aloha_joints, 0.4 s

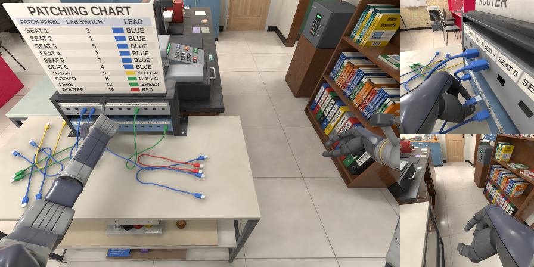R joints 76 35 -40 113 47 -90 32, 458 -372 1058, 28 45 -85, 85 -53 0, 15, tips 15 25 124, 15 68 125, 6 43 74, -10 40 66, -22 39 59. L joints 34 49 -51 52 -11 -63 118, 686 427 892, 58 2 -81, 0 -100 -2, 1, tips 16 -37 124, 15 -60 125, 7 -45 63, -10 -43 56, -22 -42 51. Torso joints 633. Base. Head 0 47. Camera 113 -1 1494, 68 0 -73, 0 -100 0
[0.588, 0.848, -0.892, 0.903, -0.186, -1.104, 2.064, 0.01, 0.016, -0.037, 0.124, 0.015, -0.060, 0.125, 0.007, -0.045, 0.063, -0.010, -0.043, 0.056, -0.022, -0.042, 0.051, 1.334, 0.606, -0.702, 1.974, 0.819, -1.579, 0.566, 0.16, 0.015, 0.025, 0.124, 0.015, 0.068, 0.125, 0.006, 0.043, 0.074, -0.010, 0.040, 0.066, -0.022, 0.039, 0.059, 0.633, 0.000, 0.000, 0.000, -0.001, 0.820]

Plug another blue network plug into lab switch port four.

[0.586, 0.849, -0.891, 0.899, -0.183, -1.101, 2.064, 0.01, 0.016, -0.051, 0.119, 0.017, -0.047, 0.120, 0.007, -0.046, 0.063, -0.010, -0.043, 0.056, -0.021, -0.042, 0.051, 1.334, 0.606, -0.702, 1.974, 0.819, -1.579, 0.566, 0.16, 0.016, 0.025, 0.124, 0.015, 0.067, 0.125, 0.006, 0.043, 0.074, -0.010, 0.040, 0.066, -0.021, 0.039, 0.059, 0.633, 0.000, 0.000, 0.000, -0.004, 0.819]
